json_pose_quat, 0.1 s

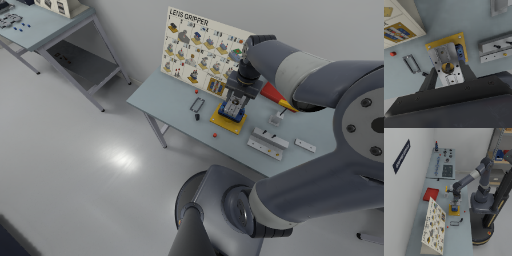R 385 205 138, 0 -1 -100, 0 -100 1, 55. Base. Head 30 64. Camera -6 185 611, 38 22 -90, 50 -87 0
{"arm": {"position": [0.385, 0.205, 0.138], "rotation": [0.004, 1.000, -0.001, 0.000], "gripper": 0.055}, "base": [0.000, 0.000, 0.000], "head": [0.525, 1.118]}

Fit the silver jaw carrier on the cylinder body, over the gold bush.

{"arm": {"position": [0.384, 0.206, 0.134], "gripper": 0.046}, "head": [0.523, 1.117]}
